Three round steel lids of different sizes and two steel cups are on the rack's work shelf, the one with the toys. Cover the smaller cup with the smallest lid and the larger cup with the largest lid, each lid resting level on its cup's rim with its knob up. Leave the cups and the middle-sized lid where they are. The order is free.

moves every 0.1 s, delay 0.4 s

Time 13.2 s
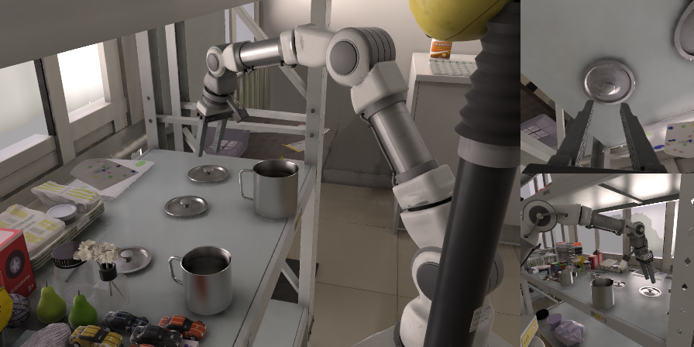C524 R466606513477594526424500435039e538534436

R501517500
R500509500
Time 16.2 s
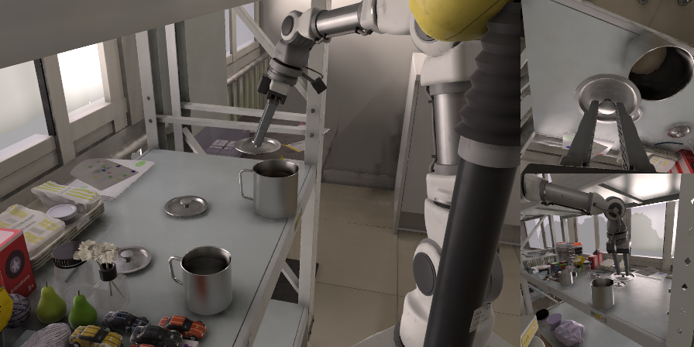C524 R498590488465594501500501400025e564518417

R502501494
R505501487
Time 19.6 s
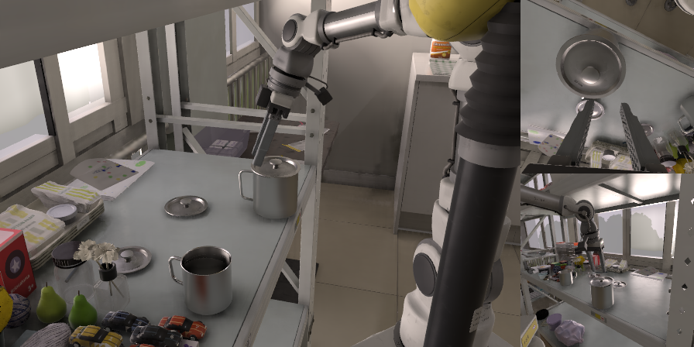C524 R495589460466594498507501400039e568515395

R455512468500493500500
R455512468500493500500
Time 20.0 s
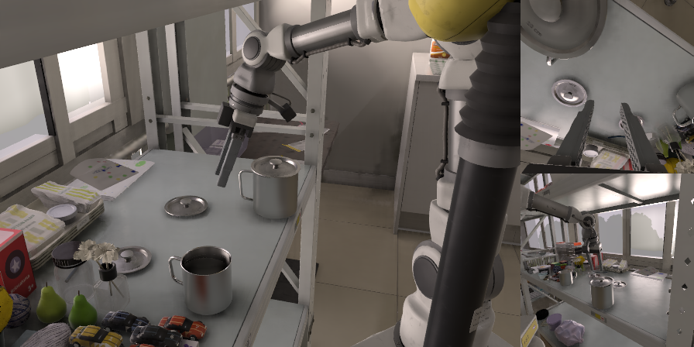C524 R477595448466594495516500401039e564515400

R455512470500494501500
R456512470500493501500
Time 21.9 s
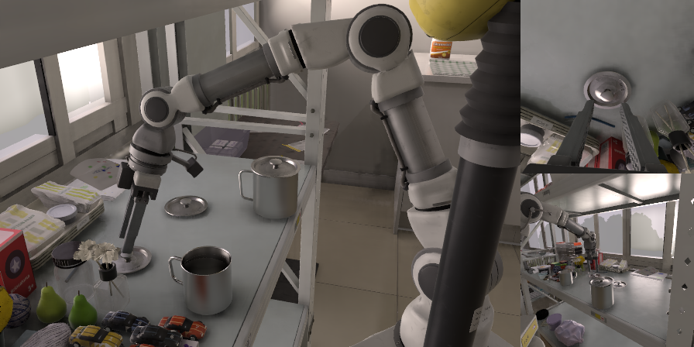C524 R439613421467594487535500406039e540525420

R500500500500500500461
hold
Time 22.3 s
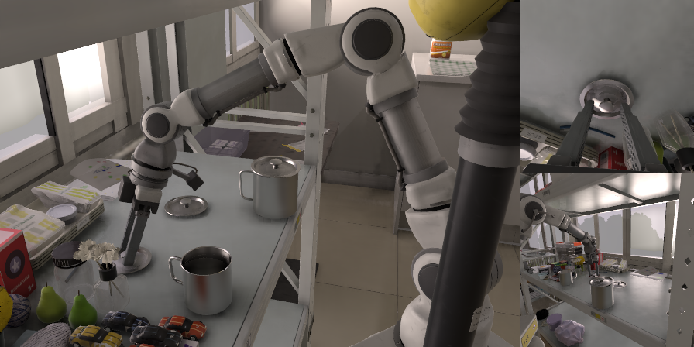C524 R439618421467594487535500406039e538526421

R500499500
R501494501
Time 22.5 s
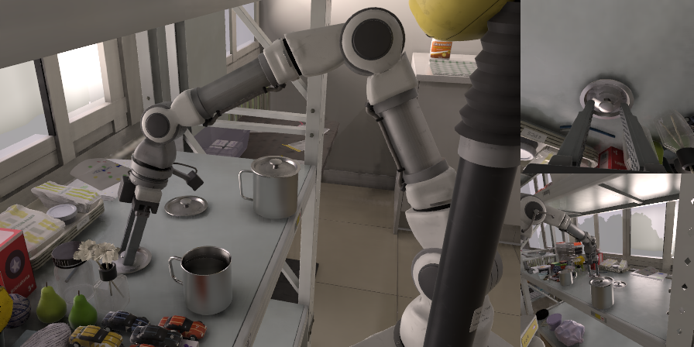C524 R439618421467594487535500406031e538526421

R502487501
R509480502500502500500
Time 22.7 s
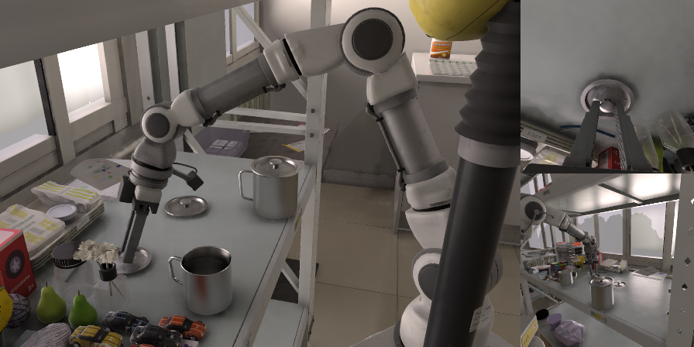C524 R439618421467594487535500406021e538526421

R517475501500503500500
R528472500500505500500
R535472496500506499500
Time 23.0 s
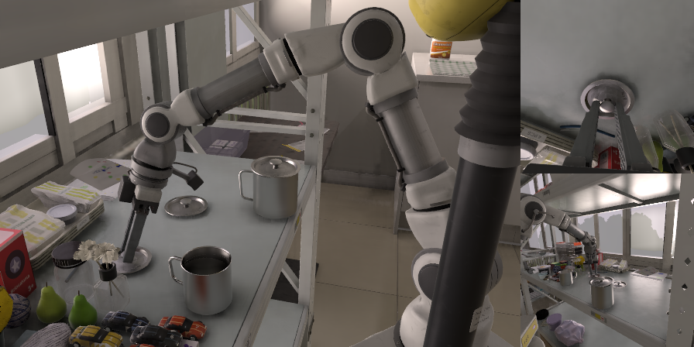C524 R439618421467594487535500406021e539526421

R537471489500507499500
R533471481500507499500
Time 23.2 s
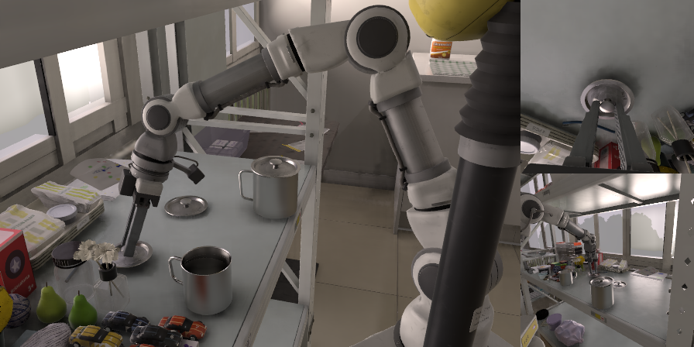C524 R440614421467594488535500406021e541525420

R525474472500506500500
R518480468500506500500
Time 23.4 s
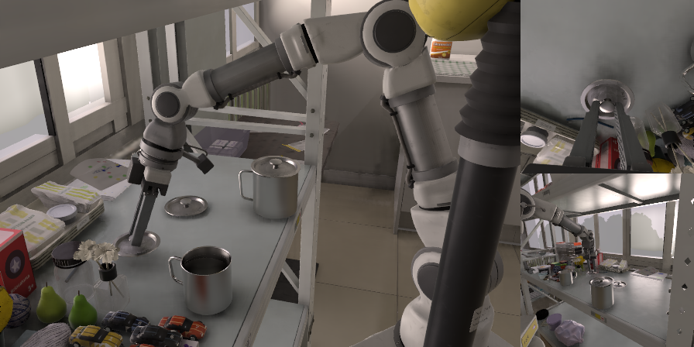C524 R445609421466593489532500405021e546522416

R511487472
R506493480500503499500
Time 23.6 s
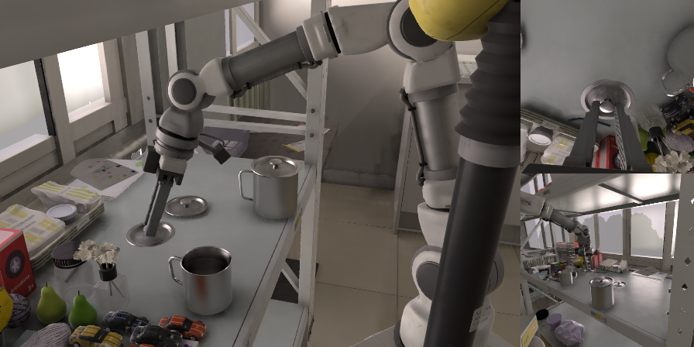C524 R453603420466594490527500404021e554518409

R502498490
R501499495
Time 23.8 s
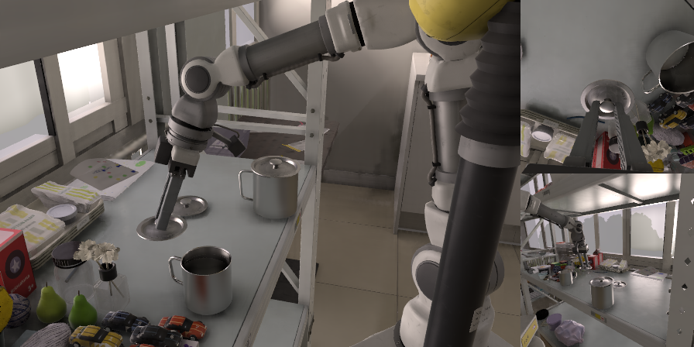C524 R458598415466594492523500403021e560516401

hold
hold
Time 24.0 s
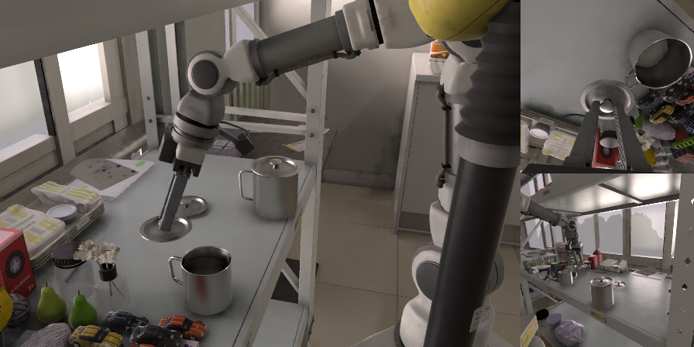C524 R461595409465593494520501402021e563515395

hold
hold
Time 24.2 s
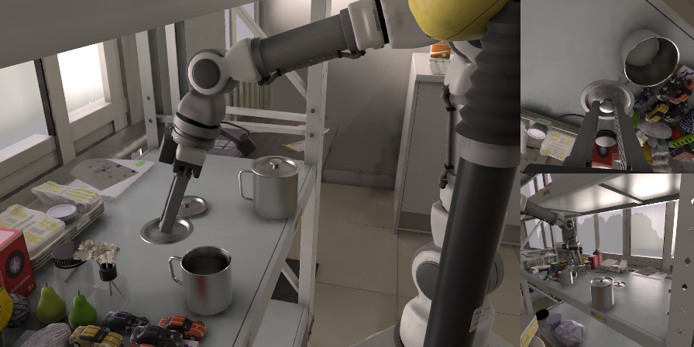C524 R462594406466594494518500402021e564515394

hold
hold
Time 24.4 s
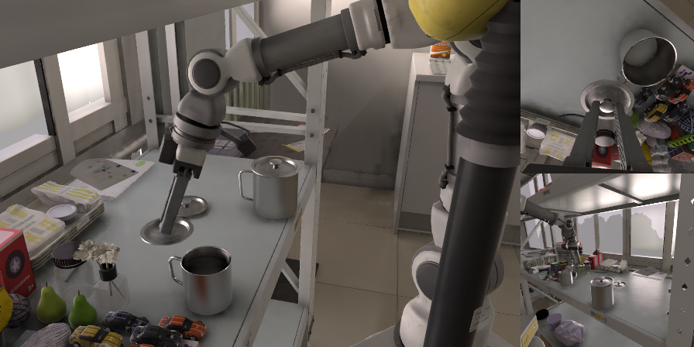C524 R462594406466594494518500402021e564515393

R505501497
R512501493
R522502486e521500479
R529502482
R532502479
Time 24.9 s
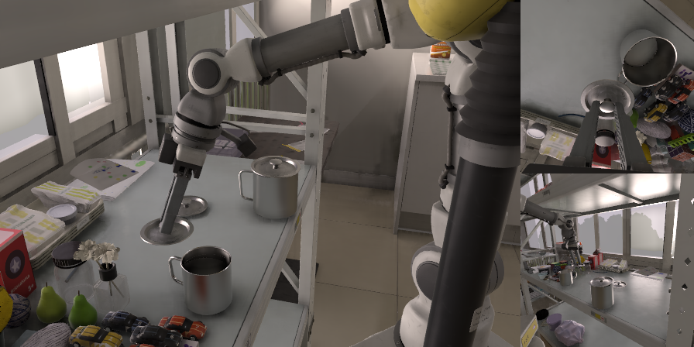C524 R462594406466594494518500402021e564515393

R529503482
R520506487
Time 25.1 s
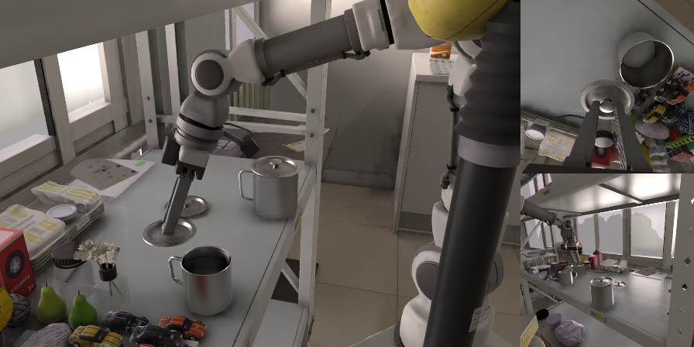C524 R464594405466594494518500402021e566515391

R511509492
R504509497
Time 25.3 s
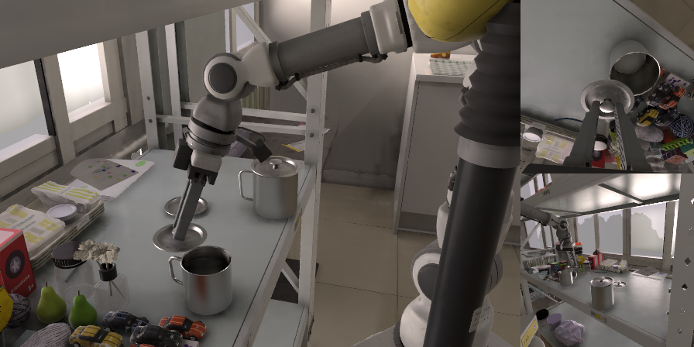C524 R469595401465594494518500402021e571515386

R502508499
R500504500
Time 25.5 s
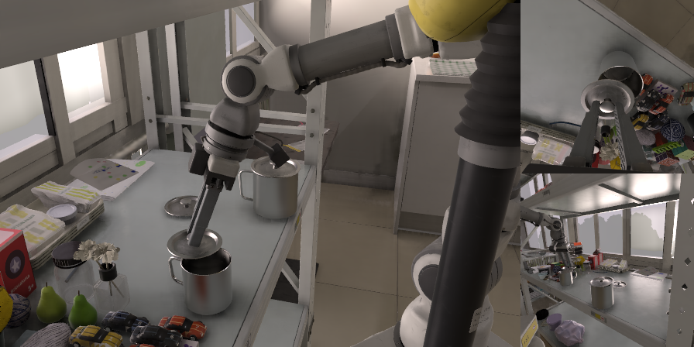C524 R475595398465594494518500402021e577516381

hold
hold
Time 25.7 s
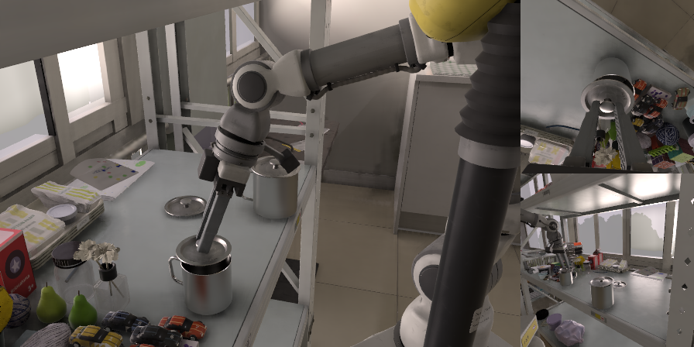C524 R477597396466594494518500402021e579516379

R500501500500500500514
R500500500500500500505
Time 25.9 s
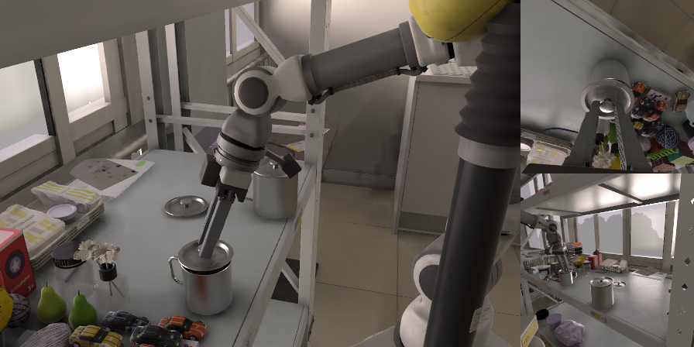C524 R478598396466594494518500402021e579516379

R500500500
hold
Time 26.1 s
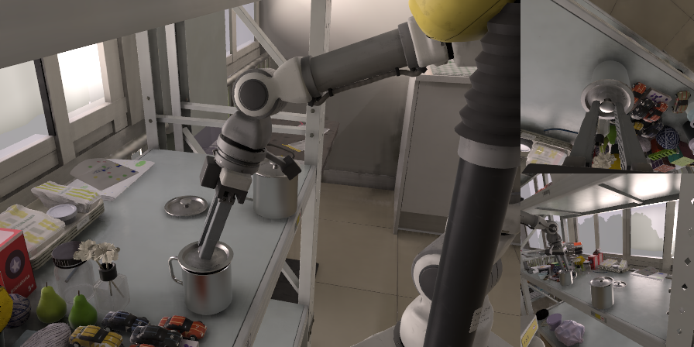C524 R478599396466594494518500402021e579516379

R500500499
R500500496
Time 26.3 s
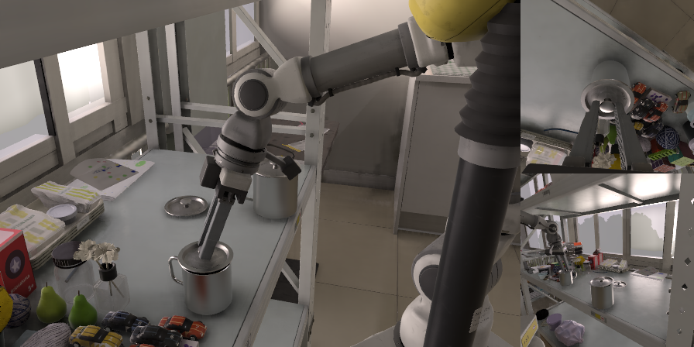C524 R478599396466594494518500402029e579516379

R501500492
R501500493
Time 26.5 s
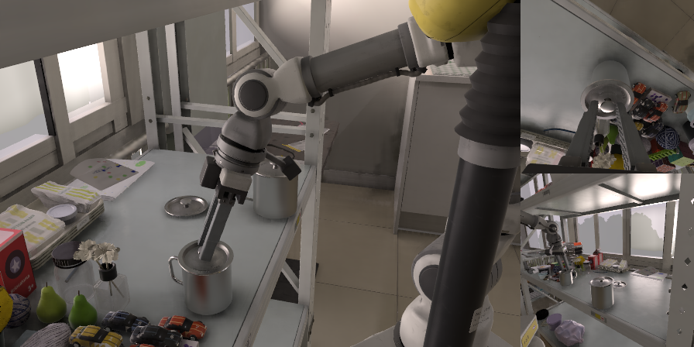C524 R478599396466594494518500402026e579516379

R501499497500500500512
R500492501e503499504
R501485504
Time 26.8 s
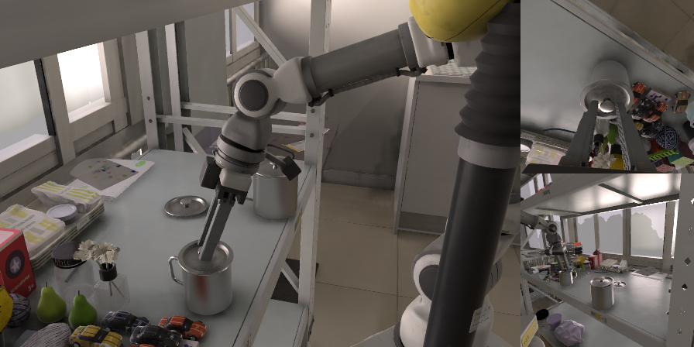C524 R478599395466594494518500402026e579516379

R504483512
R508486523500500500540
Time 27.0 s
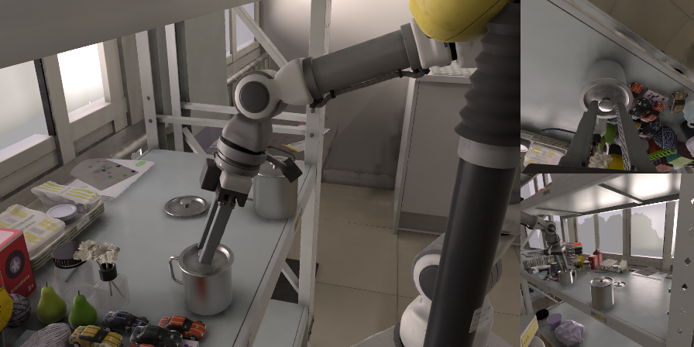C524 R478599394466594494518500402027e579516378

R512492538499500500540
R514495548500500500527
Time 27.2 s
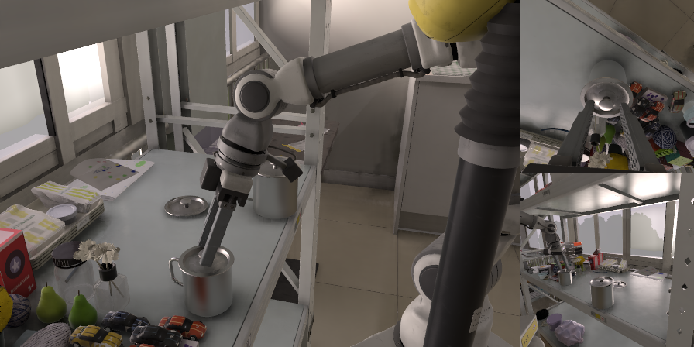C524 R478598394466594494518500402039e580516379

R515499553
R514500550
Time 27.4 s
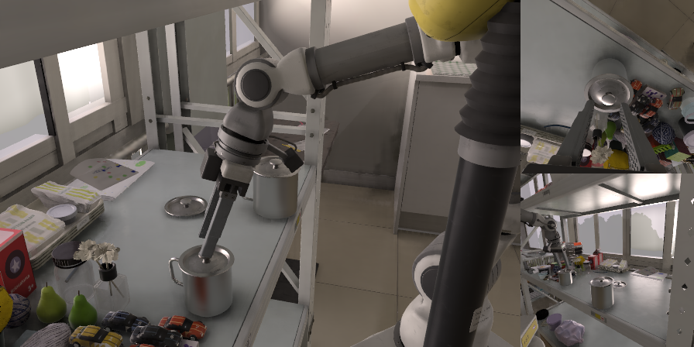C524 R479594395466594494518500402039e581516379

R511500540
R508499529
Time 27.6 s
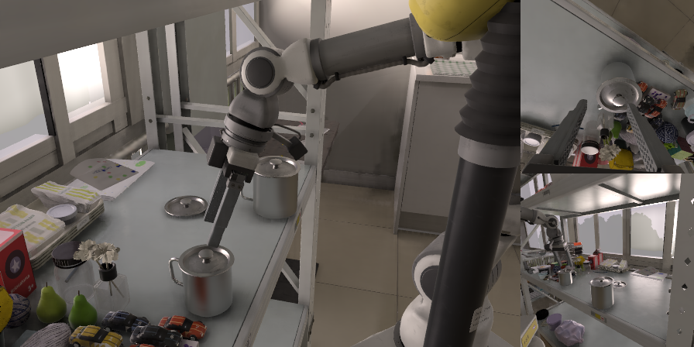C524 R481592402465594494518500402067e581516379

R504499515
hold
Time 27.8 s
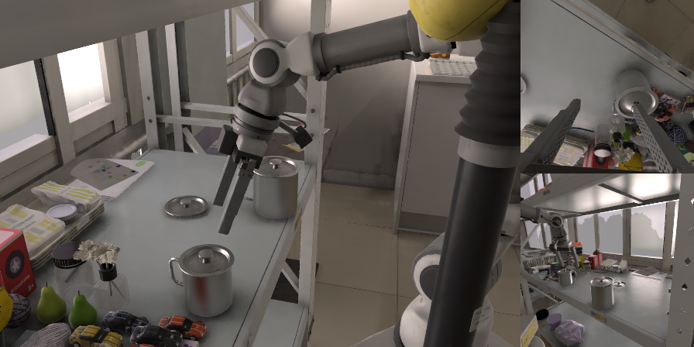C524 R484592412465594494518500402080e581516380

R500500500500500500500
hold
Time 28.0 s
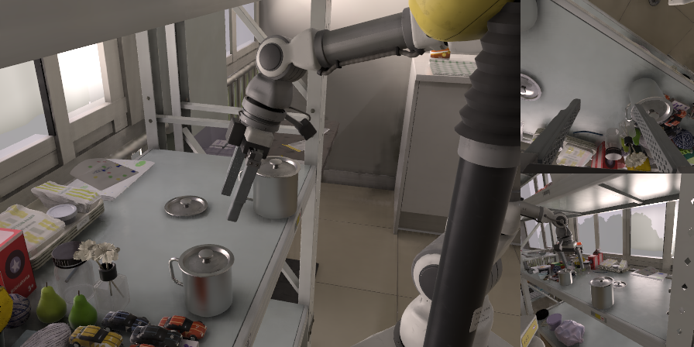C524 R486592421466594493518500402080e579516382

hold
hold
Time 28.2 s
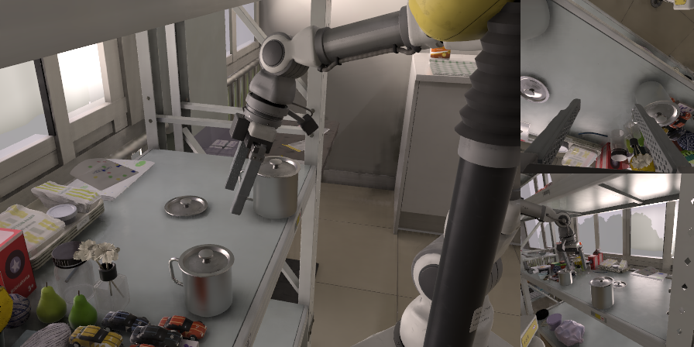C524 R487592425465594494518500402080e579516383

hold
hold
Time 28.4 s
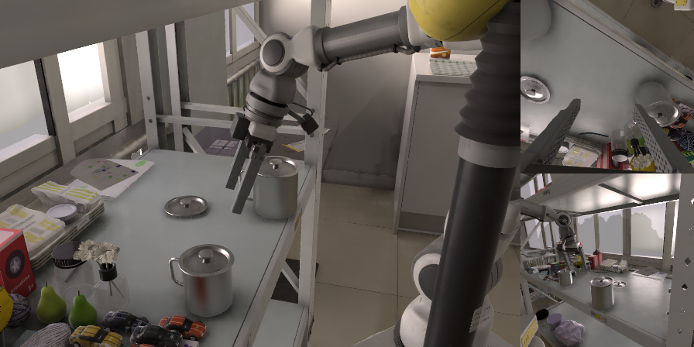C524 R487592425466594494518500402080e579516383

hold
hold
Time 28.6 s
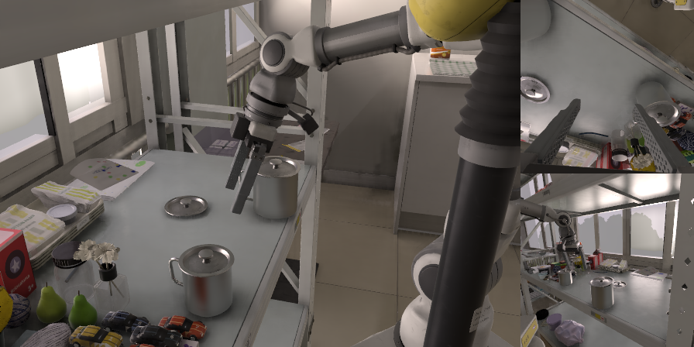C524 R487592425465594494518500402080e579516383

hold
hold
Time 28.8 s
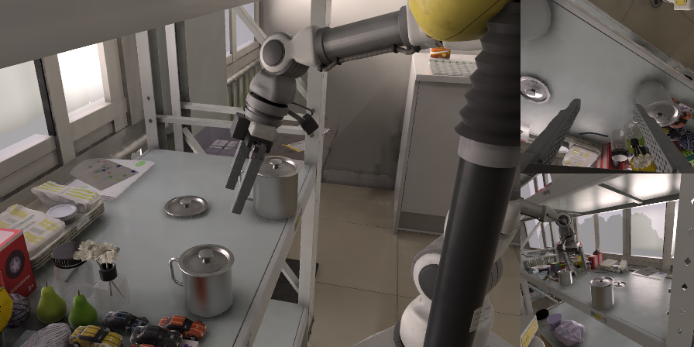C524 R487592425465594494518500402080e579516383

hold
